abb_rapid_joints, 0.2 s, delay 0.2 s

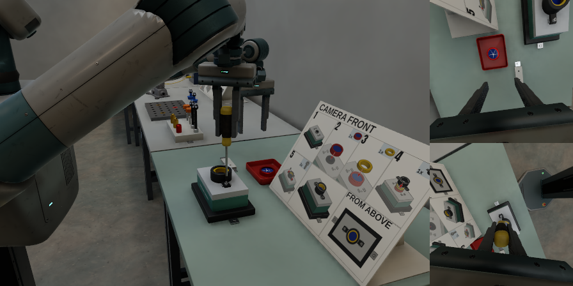R joints 124 2 -99 88 -55 84 10, 507 110 231, 0 0 -100, -95 31 0, 29. L joints 103 56 -89 93 98 -101 -37, 616 397 136, 0 0 -100, -97 -26 0, 75. Torso joints 603. Base. Camera 449 -659 511, 3 93 -37, 100 -4 -1
T_ROB_R: MoveAbsJ [124.1,1.9,-99.1,88.2,-55.5,84.5,9.6], vmax, fine, tool0;
T_ROB_R: g_MoveTo 29.0;
T_ROB_L: MoveAbsJ [102.7,55.5,-88.9,93.2,97.6,-101.0,-36.6], vmax, fine, tool0;
T_ROB_L: g_MoveTo 74.8;
Set_torso [603.4];
Set_base [0.0,0.0,0.0];

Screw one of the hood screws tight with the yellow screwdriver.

T_ROB_R: MoveAbsJ [116.8,2.2,-89.4,87.8,-63.5,92.8,-48.7], vmax, fine, tool0;
T_ROB_R: g_MoveTo 19.5;
T_ROB_L: MoveAbsJ [102.8,55.5,-88.9,93.2,97.7,-101.1,-36.6], vmax, fine, tool0;
Set_base [0.1,0.0,0.0];
